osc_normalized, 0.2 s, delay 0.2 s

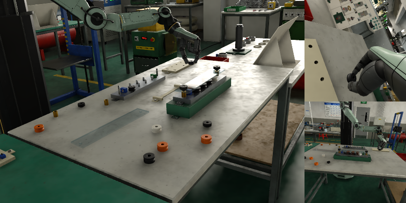R 522 593 56, 24 -25 -94, 84 54 7, 14, tips 18 31 149, 21 74 150, 9 54 76, -14 51 68. Base. Camera 1359 -638 435, -63 69 -37, 75 65 -6

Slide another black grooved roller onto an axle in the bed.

[-0.016, -0.147, 0.117, 0.003, 0.000, -0.055, 0.99, 0.000, 0.000, 0.000, 0.000, 0.000, 0.000, 0.000, 0.000, 0.000, 0.000, 0.000, 0.000, 0.000, 0.000, 0.000]
